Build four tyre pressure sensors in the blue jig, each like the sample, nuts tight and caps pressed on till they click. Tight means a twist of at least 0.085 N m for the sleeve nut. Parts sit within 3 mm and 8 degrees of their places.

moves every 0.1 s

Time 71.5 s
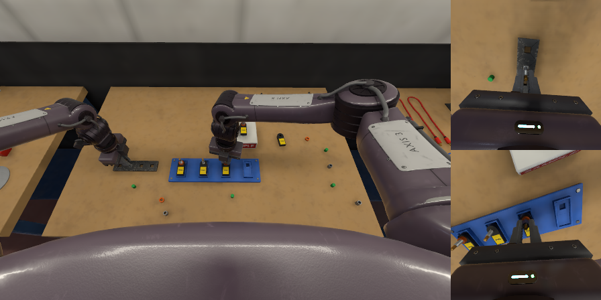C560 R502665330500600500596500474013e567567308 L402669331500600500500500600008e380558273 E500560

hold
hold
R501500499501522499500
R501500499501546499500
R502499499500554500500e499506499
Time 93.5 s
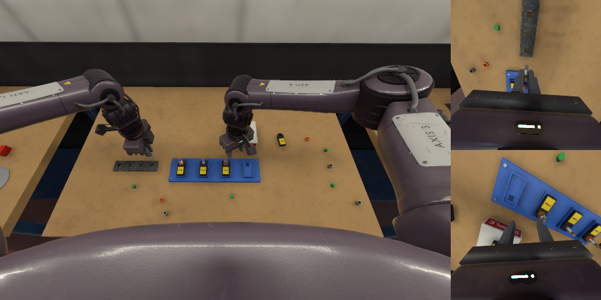C560 R513657336500600500419500441044e575559308 L435648331500600500500500600008e386553282 E500560

R535499517500450500500 L553499499e528502531
R535499518500449500500 L552499499e530502530
R536499518500449500500 L552499498e533499529
R536499518500450500500 L552498499e539495530
R535500518500450500500 L552499499e541499527
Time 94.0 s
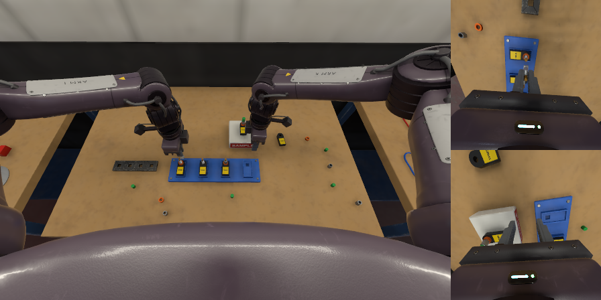C560 R532656347500600500502500400044e582550306 L463648330500600500500500600008e403552298 E500560

R535504517500449500500e504493499 L552500498e542504524
R535506518501449500500e502496499 L552499498e543499521
R534512517501451500500e498499501 L550499498e545494519
R533516518501451500500e495505503 L549499499e546496516
R533520517500451500500e496518502 L549499499e547497511
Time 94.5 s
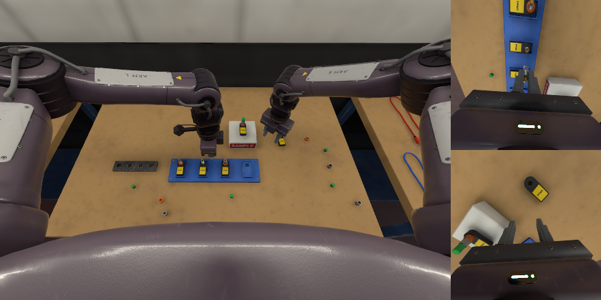C560 R551662357500600500583500444044e583548305 L491648330500600500500500600008e426551308 E500560

R532520517500452500500e498527501 L550499498e549495509
R528518514500459500500e497527499 L549501499e550499505
R521513510501468500500e497522499 L546503499
R512506505501480499500e497517499 L538511498
R505502501501491499500 L530519498
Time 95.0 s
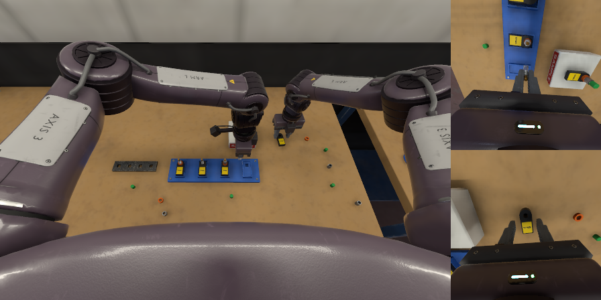C560 R564671364500600500600500508044e583559304 L516651330499600500500500600008e451552310 E500560

R500499499500497500500 L520522499
L513521499
L506514499
L502506499
hold
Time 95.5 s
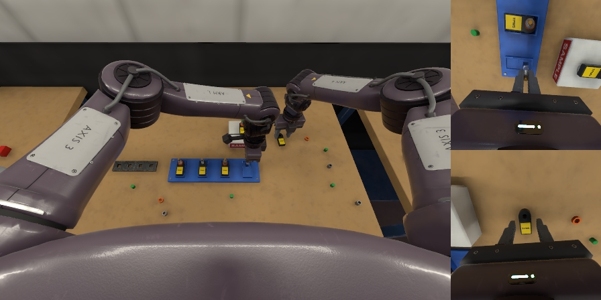C560 R564671364500600500599500511044e583559304 L524660330500600500500500600008e460559308 E500560

hold
hold
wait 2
R498499498 L498500499
R497499498 L496500498
hold
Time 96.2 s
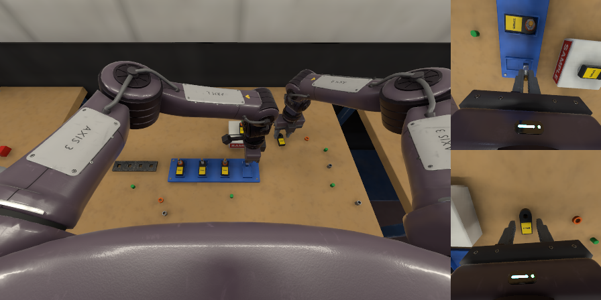C560 R564671364500600500599500510044e583559304 L523660330500600500501500600008e460559308 E500560

hold
hold
hold
L499499499
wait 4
R499500498 L499500499
R499502499 L500502499
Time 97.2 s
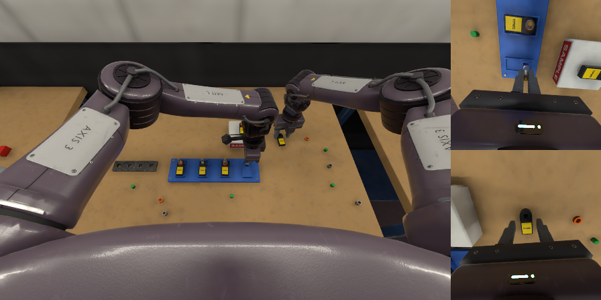C560 R564671364500600500599500510044e583559304 L523660330500600500500500600008e460559308 E500560

R499506499 L500504498
R499509499500501500460 L499504498
R499507499501501500460 L498504499
R499504499501500500460 L498504499
R500501498 L499504498
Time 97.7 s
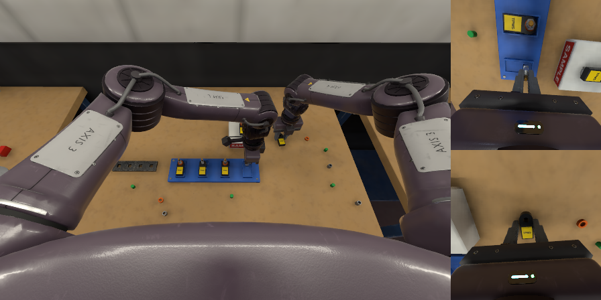C560 R564675365500600500600500510027e582562304 L523663330500600500500500600008e460560308 E500560

R500500498500500500470 L500504498
L499504499
L499504499
L499503499
L499501499
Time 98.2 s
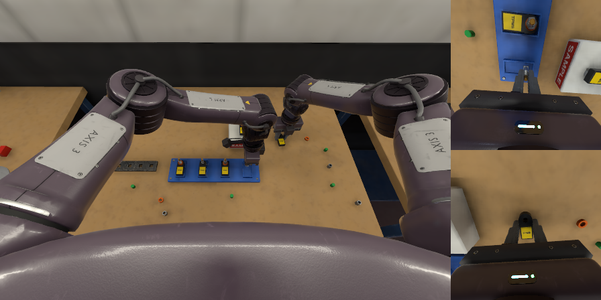C560 R564675365499600500600501510027e582562305 L523665330500600500501500600008e461562308 E500560

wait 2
L499500499500500500527
R499499498
R499496498 L499499499
R498490497
R494477493 L498494499
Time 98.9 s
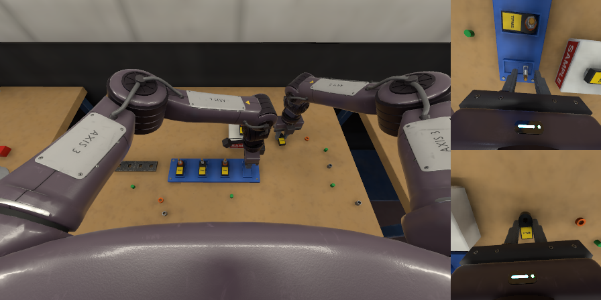C560 R563672364499600500600501510027e583561304 L523665329500600500501500600035e461562307 E500560

R488465488500501499500 L498489498
R482460482 L497481497
R475463475499502500500 L494476496
R469474470499502500500 L488480495
R464486466500502500500 L481488492e482491504
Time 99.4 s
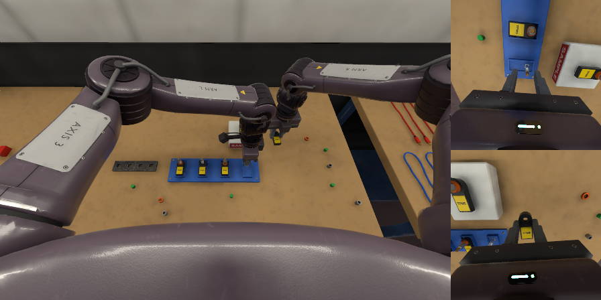C560 R550655352500600500600500507027e591550302 L520656328500600500501500600035e456557309 E500560

R461495463500503500500 L472494488e472492503
R461498463500503500500 L465498485e465496502
R461499463499503500500 L459500482e459498500
R463500464499503500500 L454500480e458498498
R468499470 L452499479e456494495
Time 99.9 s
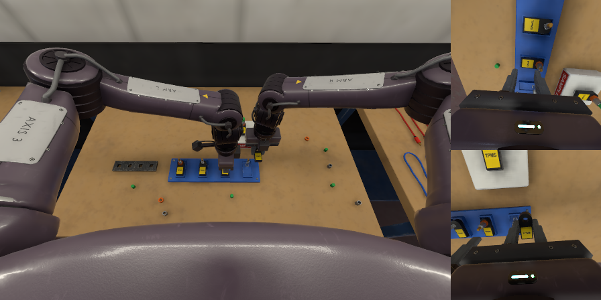C560 R530655333500600500600500501027e589551303 L499655320500600500501500600035e436554310 E500560

R475499476500501500500 L452500478
R483499483500501500500 L452501478
R488499489500501500500 L452502479
R494500493 L452507479
R498500496 L452511479e458499479
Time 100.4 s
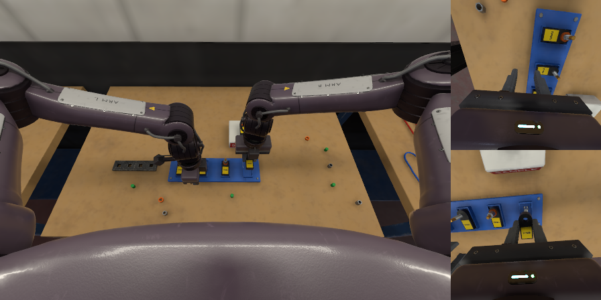C560 R523654327500600500600500500027e585552305 L473657309500600500501500600035e411552302 E500560

L452514479
L453517479
L455520479
L458520481e466512466
L464518484e470514466
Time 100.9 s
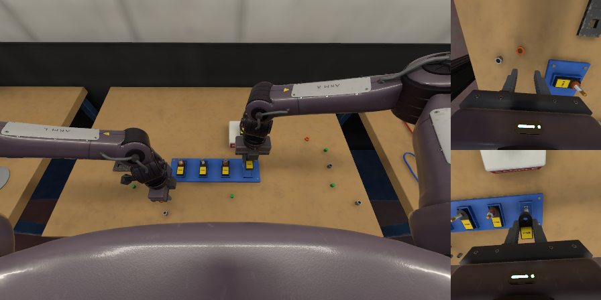C560 R523655327500600500600500500027e585552305 L448668298500600500501500600035e389556286 E500560

L471515487e477512470
L480510491e486508479
L488506494
L495503497
L499501498
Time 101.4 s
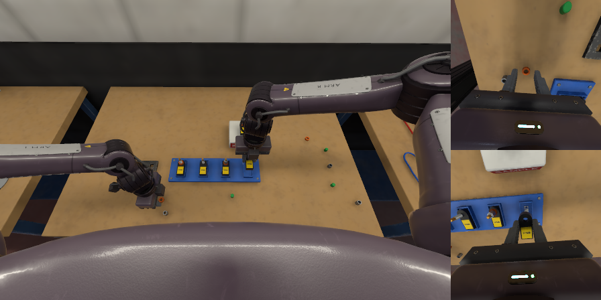C560 R524655327500600500600500500027e586552305 L440672295500600500501500600035e382559276 E500560

L500500499
hold
hold
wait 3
R502500500 L503499499
hold
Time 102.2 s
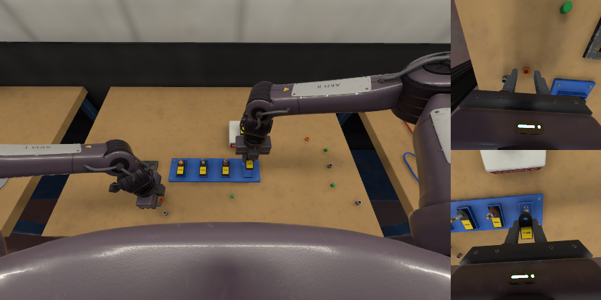C560 R524655327500600500600500500027e586552305 L440672295500600500501500600035e382559276 E500560

R502499499 L502499499
hold
hold
R501501499 L501501500
R501503499 L501503500
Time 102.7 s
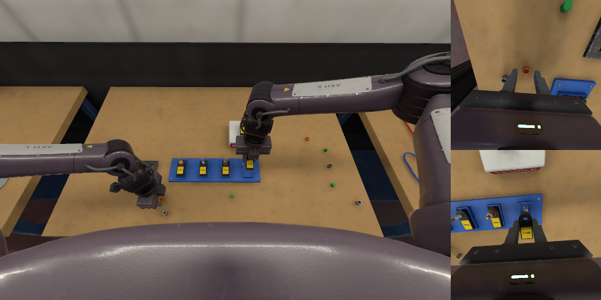C560 R524655327500600500600500500027e586552305 L440673295500600500501500600035e382560276 E500560

R501505499 L501507499
R501506499 L501509499500500500465
R501508499 L500508499
R501510499 L500505499
R501513499
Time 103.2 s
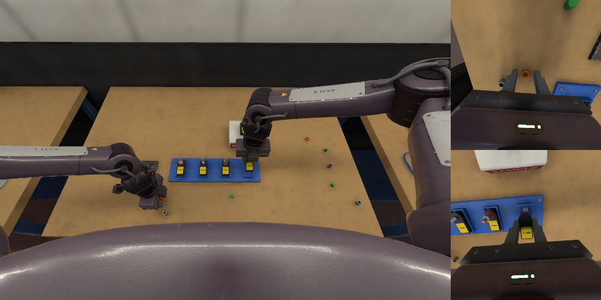C560 R524660327500600500600500500027e585555305 L440676295500600500501500600034e383561277 E500560

R501515499
R501516499
R501515499
R501513499
R501511498
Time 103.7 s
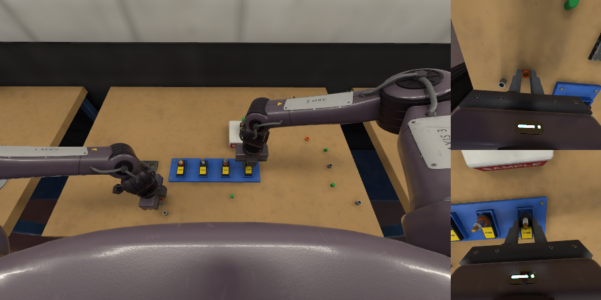C560 R524669327500600500600500500027e583560305 L440676295500600500501500600017e383561277 E500560

R501508499 L501496500500499500500
R501505499500500501515 L502491501
L506479504500498500500
R501500498500500500500 L511467508500496500500
L517460513500494500500
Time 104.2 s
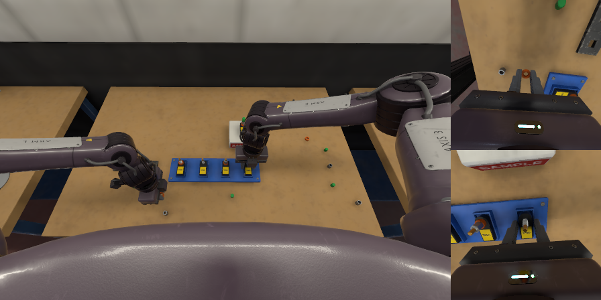C560 R524670327500600500600500500041e583561305 L443666298501600500495500600017e383559277 E500560

L524459519500492501500e514484523
R501496500e499495501 L530464526500489501500
R501491500 L535472531500487500500
R501480499 L539483533499486500500
R501471499 L539493533500486500500
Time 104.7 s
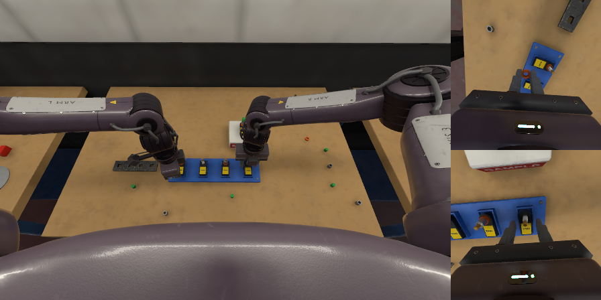C560 R524664327500600500600500500042e583558305 L461651314500600499473501596017e395553292 E500560

R502470499 L538498532501486500500
R504474498 L535499530501487500500
R509483499500499500500 L530499525500489500500
R515493500 L524499520500491500500
R524498500500498500500 L517499514501493499500
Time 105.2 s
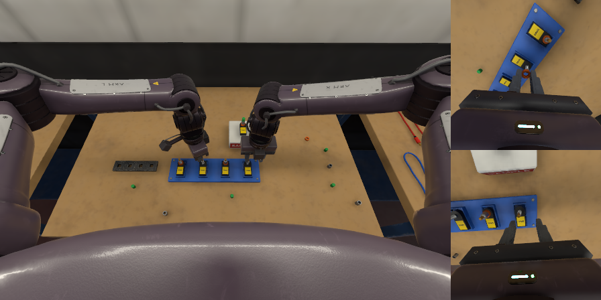C560 R529655327500600500600500501042e589552303 L477651329500600499453500588017e413555303 E500560

R533499500500497500500 L511499509501496499500
R541499500500496500500e527494485 L505499504500498500500
R546500500500495500500e528493481 L502499501500499500500
R549500500500495500500e528493479 Le502497501
R550500500500495500489
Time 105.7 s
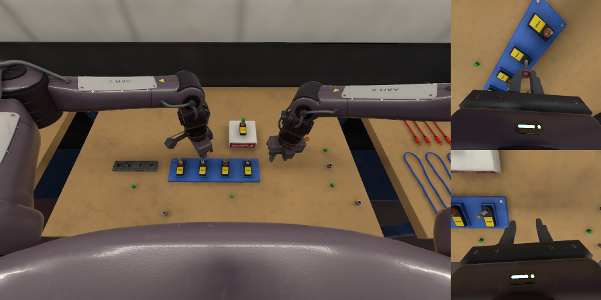C560 R553655328500600500600500509042e605548293 L479650331500600500450500587017e416555305 E500560

R550500501500495500500
R551503501500495499500
R551506501500495499500
R550509501500495500500e517508479
R550512501500495500500e515510481
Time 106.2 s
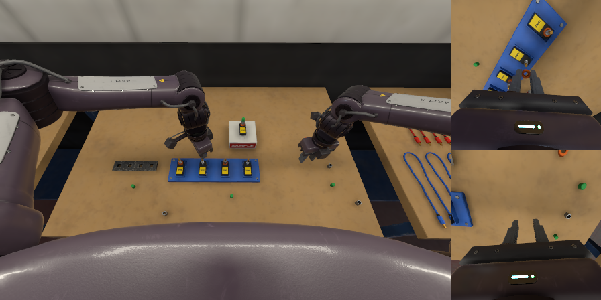C560 R581659329499600500598501519031e618549279 L479651331500600500450500587017e416555305 E500560

R550515501500495500500e510511484
R548516501500495500500e508512486
R544517500500495499500e504508492
R537515500501496499500
R529511501501497500500
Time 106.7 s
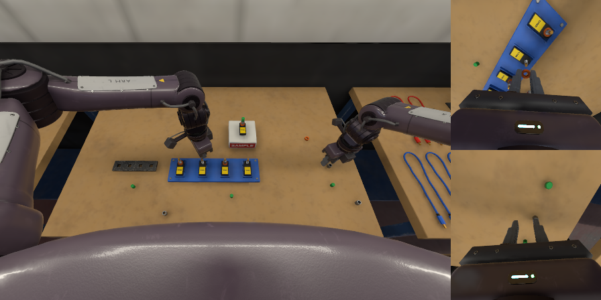C560 R605668330500600500596500528031e622553272 L479651331500600500450500587017e415555305 E500560

R520508500
R512505499500499499500
R506502499
hold
hold
hold
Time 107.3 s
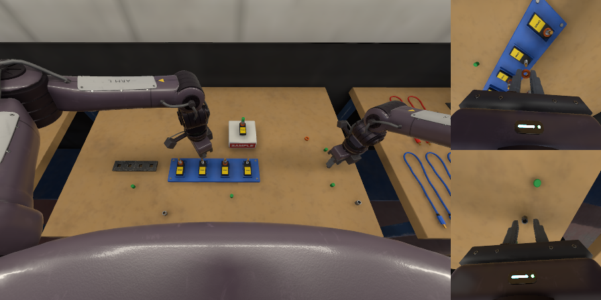C560 R611670330500600500596500529031e622554272 L479651331500600500450500587017e415555305 E500560

hold
hold
R498498499 L498500498
R497498499 L497500498
hold
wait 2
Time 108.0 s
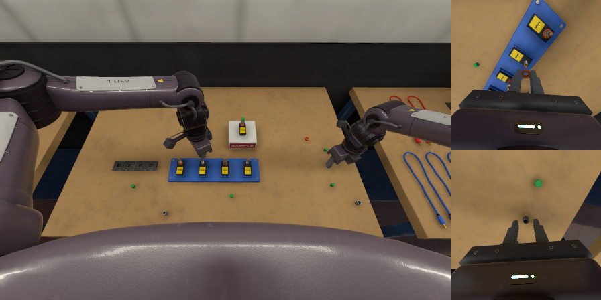C560 R610670330500600500596500529031e622554272 L479651331500600500450500587017e415555305 E500560

R499500499 L499503498
R499501499500499500500 L498506498
R499504499 L498510498
R498508498 L498513499
R498510498 L499514499
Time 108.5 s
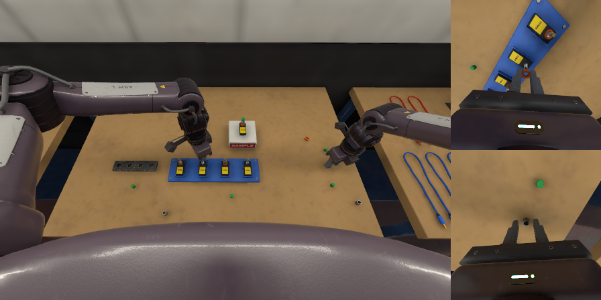C560 R610673330500600500595500530031e621555273 L478656330500600500450500587017e415557305 E500560

R499509499500500500469 L499514499
R500505499 L499514499
R500502499 L499515498
R499500499 L499515498
L499513499
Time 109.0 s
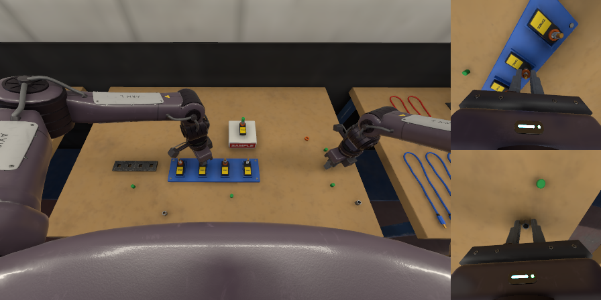C560 R610676330500600500595500530016e620557274 L478664330500600500450500587017e417562305 E500560

L499511499
L499508499
L500505499
R499498499 L499503499500500500515
R498495499
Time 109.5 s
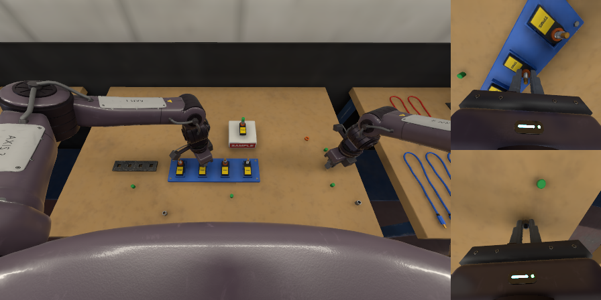C560 R610675330500600500595500530013e620557274 L478668330500600500450500587017e418564305 E500560

R497490499500499500500
R493480499500496500500
R487469498500493500500
R479460499500488500500 L498498498
R470458499500484500500 L497496497500499500500
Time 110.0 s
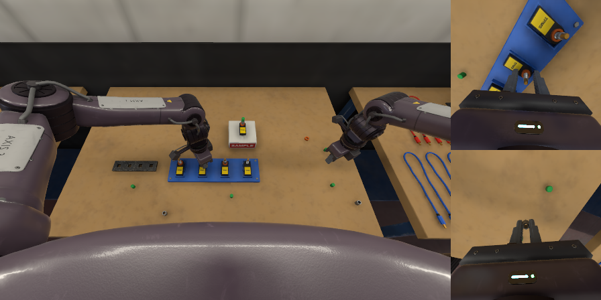C560 R602660330500600500590500543013e623552270 L478668330500600500450500587032e417564304 E500560

R461463499500479500500 L493492496500497500500
R455472499500475500500e491488514 L488488493501494500500
R450484499499473500500e486489523 L482482489501490500500e481490493
R448493499499471500500 L476478486500487500500e476487490
R447498499500471500500 L469476482500484500500
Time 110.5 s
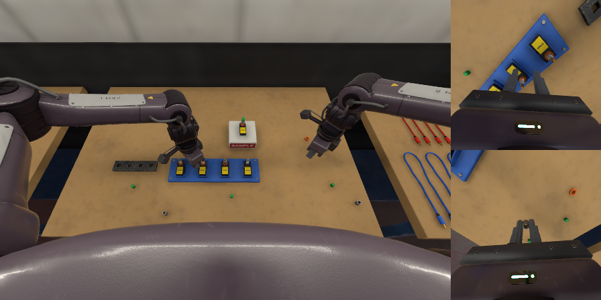C560 R577650330500600500558500581013e619546277 L469659325500600500435500576032e408560301 E500560

R447499498500471500500 L464477478500481500500
R447499499500471500500 L460481475499479499500
R448499499500471500500 L458486475499478499500
R448499499500472500500 L457492475500477500500
R448499499500472501500e464497528 L458497476500477501500
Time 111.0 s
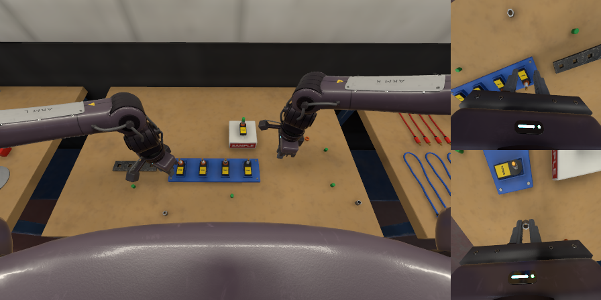C560 R549650330501600499507501600013e604545293 L447651312500600500410500543032e387556284 E500560

R448499500500471501500e462496526 L461499477499479500500
R449499500501471501500e458498524 L465499479500481500500
R449500499501471500500 L471500481500484500500
R450499499500472500500 L478500485500488500500
R450499499500471500500 L485500490500491501500
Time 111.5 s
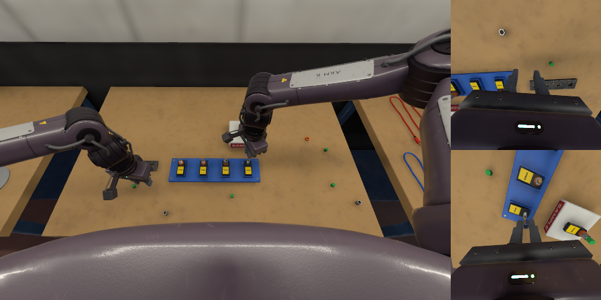C560 R520650331501600500453500588013e582544306 L431651303500600500401500514032e376555264 E500560

R450499500500471501500 L491499494500494501500
R450500500500471501500 L496499496
R450500500500472500500
R452499499500473500500 L501499499500500500500
R456499498500475500500 L501499499
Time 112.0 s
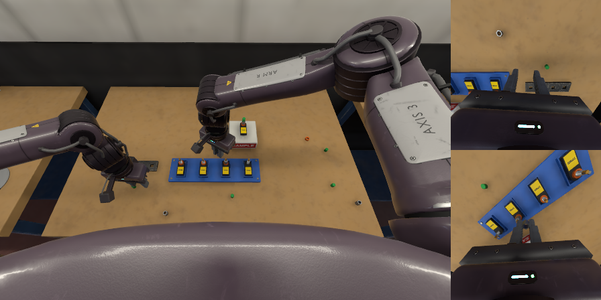C560 R493650331500600499414501551013e556544310 L429651302500600500401500510032e375555261 E500560

R463499499501478501500
R470499499501482501500
R479499499500488501500
R488499499500493500500
R495499500500496500500
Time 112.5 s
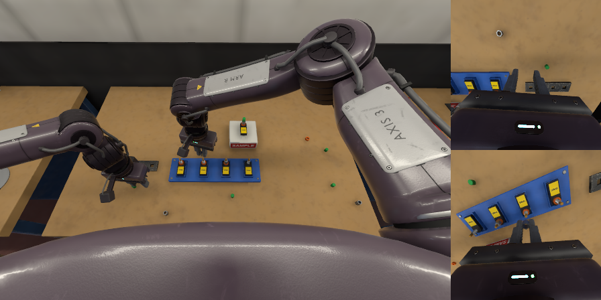C560 R479650331500600500404500528013e541544308 L429651302500600500401500510032e375555261 E500560

R499499499
hold
hold
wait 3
R503500499 L502499499
L503499499
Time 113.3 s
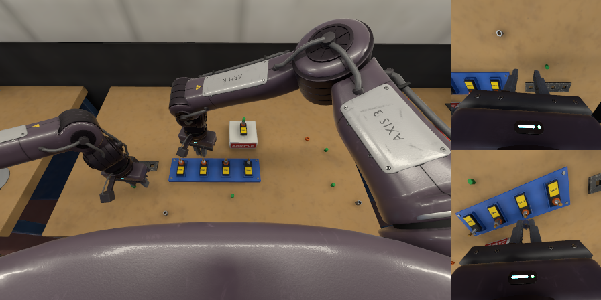C560 R479650331500600500404500527013e541544308 L429651302500600500401500510032e375555261 E500560

hold
hold
hold
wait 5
R501502498
R501506497
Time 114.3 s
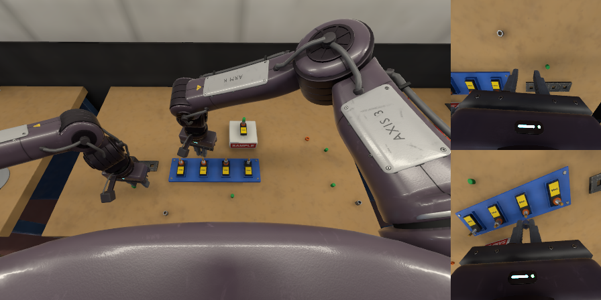C560 R480651331500600500404500527013e541544308 L430651302500600500401500510032e375555261 E500560

R501509497
R501511498
R501513498
R501513498
R501512499
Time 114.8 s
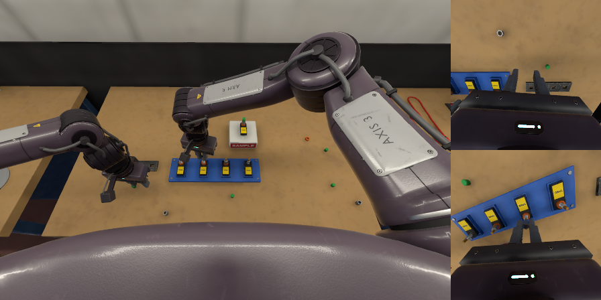C560 R480658331500600499404500527013e539548308 L430651302500600500401500510032e375555261 E500560

R501512499
R501511499
R501509499
R501507498
R501504499
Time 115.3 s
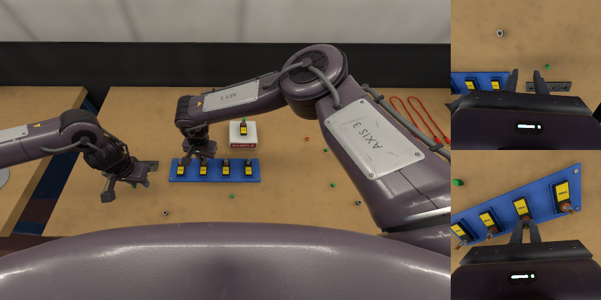C560 R480663331500600500404500527013e538552308 L430651302500600500401500510032e375555261 E500560

R501503499
R501502498501504500500
R501501498501523500500
R501501499500544500500
R501501499500553501500
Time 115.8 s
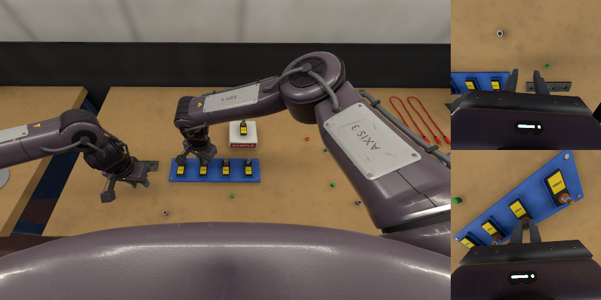C560 R479664331501600500418500558013e539556308 L430651302500600500401500510032e375555262 E500560

R501501499500555501500
R501501499500556501500
R501501499500556500500
R501501499500556500500
R501501499500556501500
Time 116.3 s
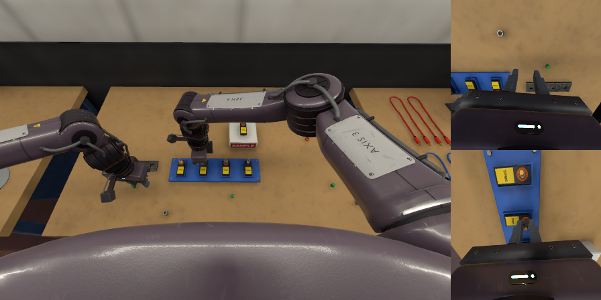C560 R479664331501600500509500600013e542565307 L430651302500600500401500510032e375555262 E500560

R501501499501555501500
R501501499500555501500
R501500499500556501500
R501501499500556500500e499509497
R501501499500555500500
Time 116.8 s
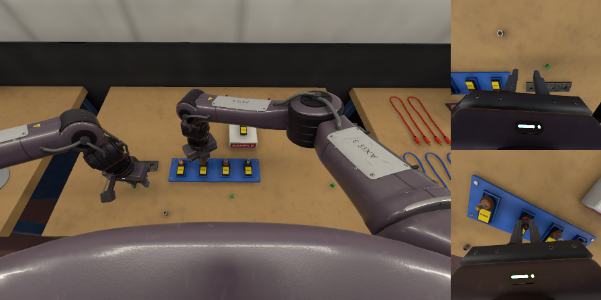C560 R479664331500600500591500542013e544572306 L429651302500600500401500510032e375555261 E500560

R501501499500555500500e498502499
R501501499500556500500e498500499
R501501499501556500500e499501499
R501501499501556500500e499501499
R501501499500555501500e499500500
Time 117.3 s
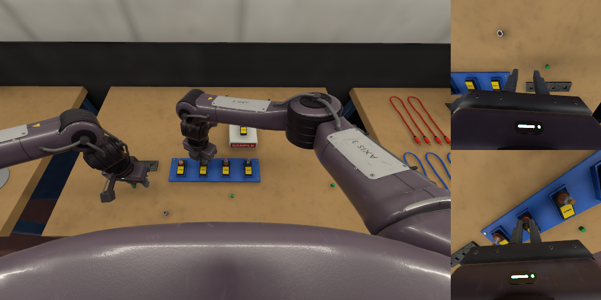C560 R479664331500600500582500443013e544572306 L429651302500600500401500510032e375555262 E500560

R501501499500555501500e500501499
R501501499500556500500e498500499
R501501499500556500500e498503498
R501501499500555500500e498501499
R501501499500555501500e499499500
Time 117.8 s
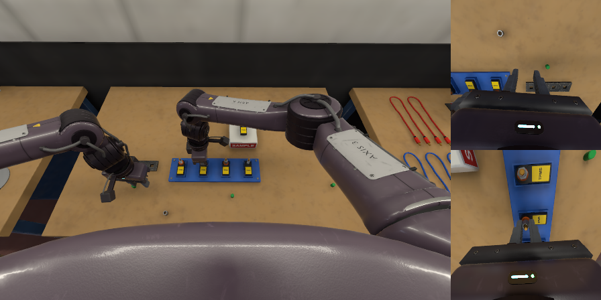C560 R480664331500600500492500400013e545573306 L429651302500600500401500510032e375555262 E500560

R501501499501556501500e499500500
R501501499500556500500e498500499
R501501499500555500500e497501499
R501501499500555500500e497501499
R501501499500552501522
